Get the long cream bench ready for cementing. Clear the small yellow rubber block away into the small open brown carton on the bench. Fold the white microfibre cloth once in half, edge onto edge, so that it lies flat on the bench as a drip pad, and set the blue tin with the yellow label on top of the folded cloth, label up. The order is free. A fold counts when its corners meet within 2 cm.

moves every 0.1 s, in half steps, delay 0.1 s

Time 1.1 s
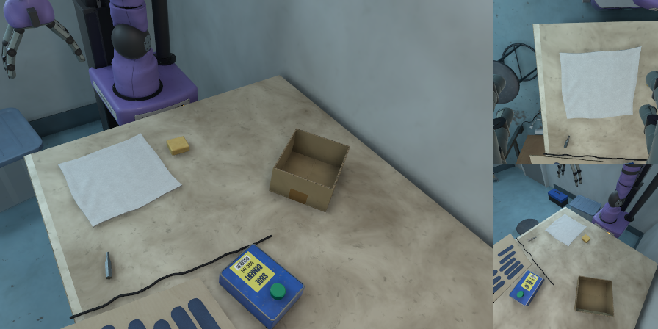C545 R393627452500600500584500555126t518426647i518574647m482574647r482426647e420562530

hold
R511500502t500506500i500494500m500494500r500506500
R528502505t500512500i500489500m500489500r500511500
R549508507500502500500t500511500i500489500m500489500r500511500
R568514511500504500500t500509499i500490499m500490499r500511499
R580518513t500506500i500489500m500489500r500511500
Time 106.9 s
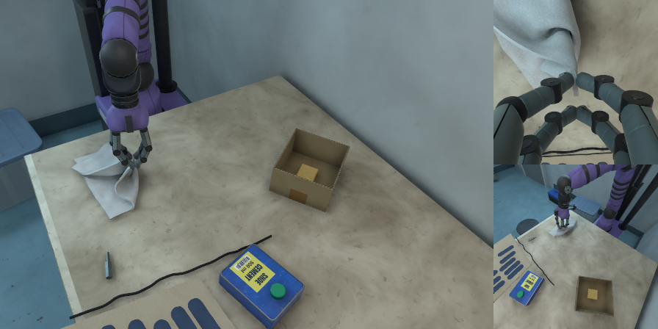C545 R443673425501599484595505531000t519492648i518508648m482506647r482495648e430594516

R515478514500492507500
R516484516500492507500
R515494519498492508500
R515500521497492509500
R516504523497492509500
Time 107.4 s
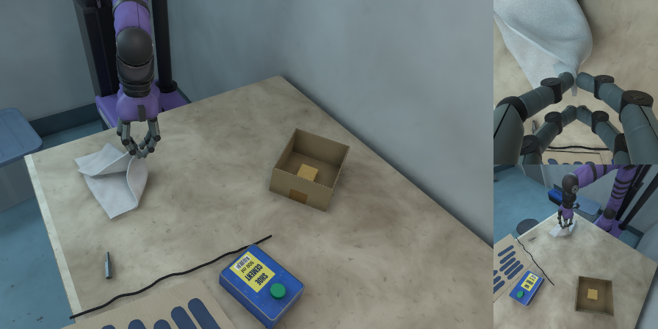C545 R446669430494598482592512538000t519492648i518508648m482506647r482495648e429593520

R516506523497492507500
R513504518496494505500i500484492
R510504515498496504500
hold
hold
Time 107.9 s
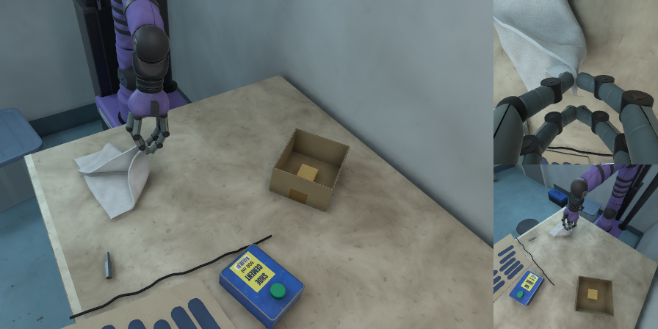C545 R449671434490597479589518542000t519492648i518508648m482506647r482495648e427593523

R500500500
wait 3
R498496497
R498490494501498497500
R499484488501496497500
R499480484499496496500
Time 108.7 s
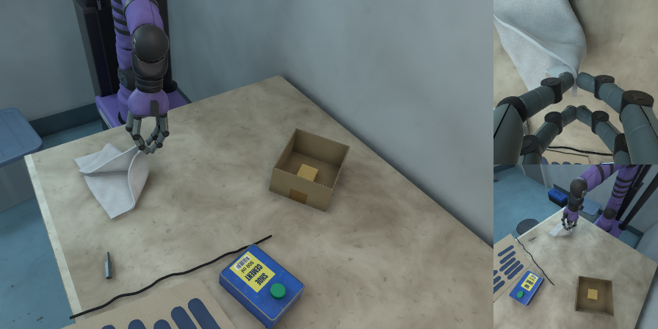C545 R449669433492598480589516543000t519492648i518508648m482506647r482495648e427593522

R499480481499494496500
R499480481501494494500
R502482479501494494500
R504484478498494494500
R504486478500494493500
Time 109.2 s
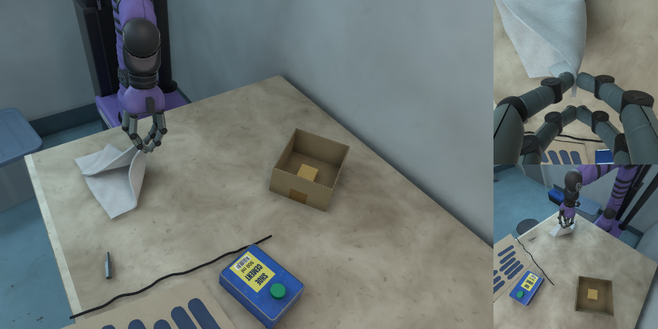C545 R450664428498598480587512548000t519492648i518508648m482506647r482495648e429594520

R504488478500492493500
R506490477500492493500
R507492478498492494500
R509496482499494496500e517504486
R508496487499496496500
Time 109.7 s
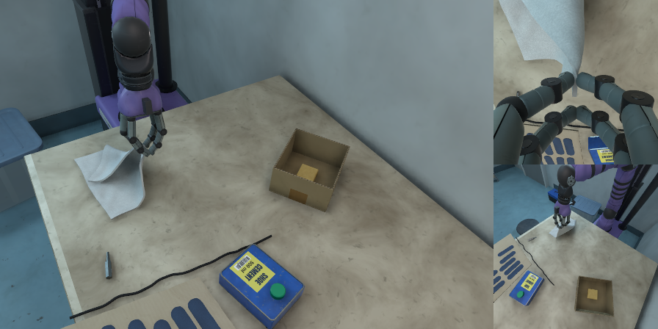C545 R451661422505598479584507554000t519492648i518508648m482506647r482495648e432595515

hold
hold
hold
hold
hold
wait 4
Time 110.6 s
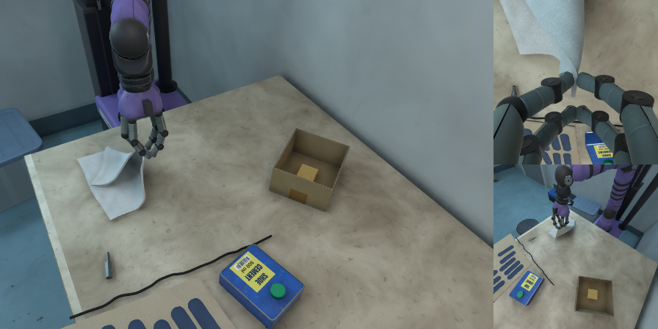C545 R452661420507598479583506555000t519492648i518508648m482506647r482495648e433595515

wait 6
R502504499
R506510498
R512516496
R515518497
R517520496
R514522495502500499500
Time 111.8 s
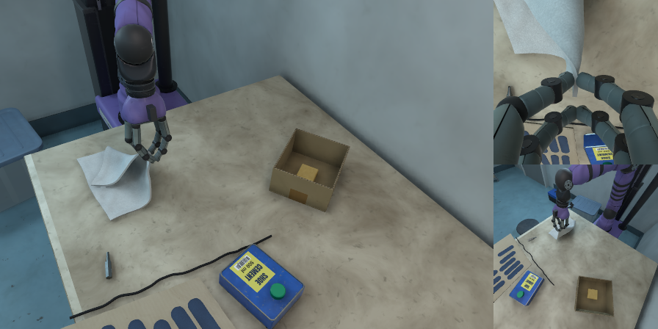C545 R455664420507598479583506555000t519492648i518508648m482506647r482495648e434595514

R513522494503500498500
R511520495502500496500
R512520496501500494500
R510520498502500496500
R506516498502500496500
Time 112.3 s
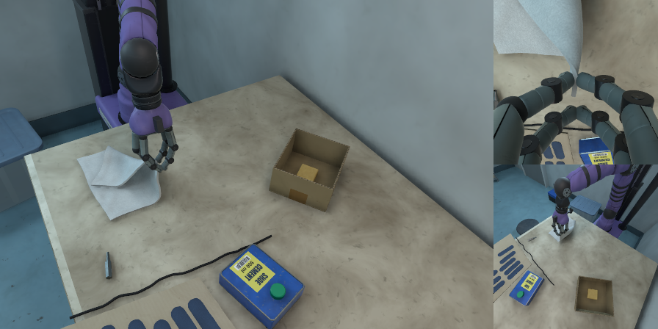C545 R459671418510598481584502555000t519492648i518508648m482506647r482495648e437597510

R504510499
hold
R500502500
hold
R500500500
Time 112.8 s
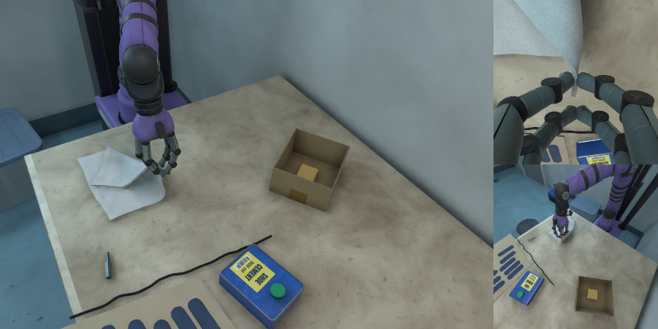C545 R459673418511598482584501555000t519492648i518508648m482506647r482495648e437597509

hold
R500498500502500499500
R497498495503500498500
R490498490505502497500
R485500486508502494500
R482498481510502490500
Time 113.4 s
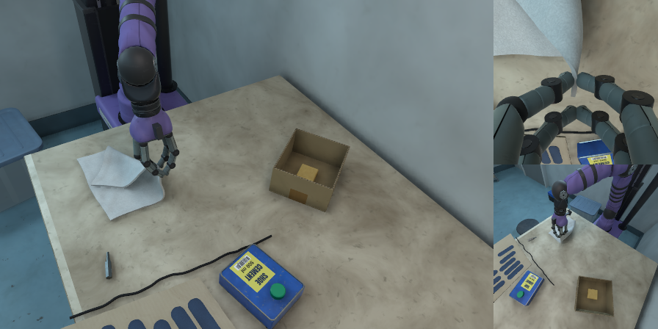C545 R458673417513598485584497554000t519492648i518508648m482506647r482495648e438598506

R478498479512504489500
R477498477512504489500
R477498477512502489500
R477498477512502489500
R477502477512504489500
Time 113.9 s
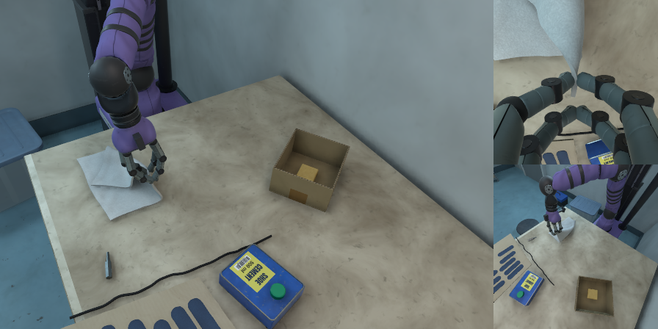C545 R452672411523597496584483551000t519492648i518508648m482506647r482495648e438602495

R476504480511504488500
R476508483510502486500
R476512483510502486500
R477516482510502486500
R480518482508502487500
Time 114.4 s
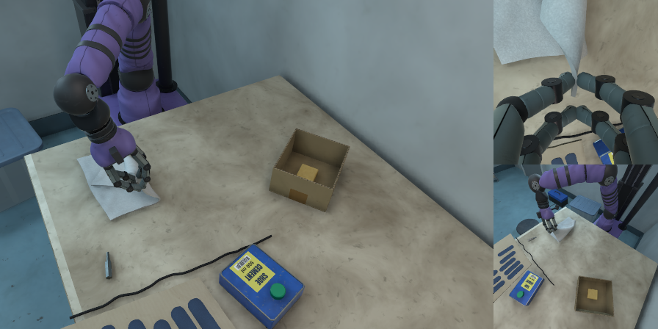C545 R447674406533594504583469546000t519493647i518509648m482506647r482495648e436607485

R480518485508502487500
R480518485510502486500
R480518485510502486500e488528462
R481520486508502487500e488528465
R481522486508504487500
